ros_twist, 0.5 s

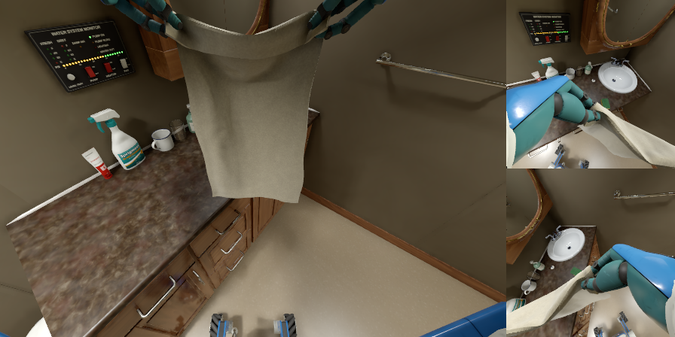R 526 -107 1393, 23 72 -65, 67 -61 -43, 0, tips 15 41 125, 22 51 126, 2 49 125. L 525 134 1393, 24 -72 -66, -66 -62 43, 0, tips 15 -40 125, 22 -51 126, 5 -51 126. Base. Head 0 46. Camera 134 0 1452, 70 0 -72, 0 -100 0

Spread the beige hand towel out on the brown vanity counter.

right_twist: {linear: {x: 0.000, y: 0.000, z: 0.000}, angular: {x: 0.00, y: 0.00, z: 0.00}}
right_gripper: {position: 0.000}
right_thumb: {thumb_x: 0.000, thumb_y: 0.000, thumb_z: 0.000}
right_index: {index_x: 0.000, index_y: 0.000, index_z: 0.000}
right_middle: {middle_x: 0.000, middle_y: 0.000, middle_z: 0.000}
left_twist: {linear: {x: 0.000, y: 0.000, z: 0.000}, angular: {x: 0.00, y: 0.00, z: 0.00}}
left_gripper: {position: 0.000}
left_thumb: {thumb_x: 0.000, thumb_y: 0.000, thumb_z: 0.000}
left_index: {index_x: 0.000, index_y: 0.000, index_z: 0.000}
left_middle: {middle_x: 0.000, middle_y: 0.000, middle_z: 0.000}
cmd_vel: {linear: {x: 0.000, y: 0.000}, angular: {z: 0.000}}
head: {pan: 0.00, tilt: 0.00}
